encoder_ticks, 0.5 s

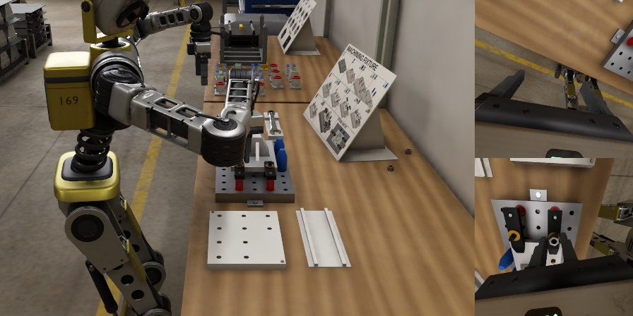R joints 76 49 -74 126 86 -99 160, 347 -167 98, 0 0 -100, -100 -8 0, 26. L joints 89 80 -70 126 101 -105 47, 322 321 182, 0 0 -100, 0 -100 0, 110. Torso joints 431. Base. Camera 58 -1453 690, 20 89 -41, 98 -21 2
2918,2611,1201,3480,3024,917,3870,26,3064,2957,1247,3481,3200,850,2588,110,431,0,0,2048

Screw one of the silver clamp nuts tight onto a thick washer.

2936,2618,1183,3483,3030,931,3142,26,3065,2957,1247,3480,3200,849,2588,110,431,0,0,2048
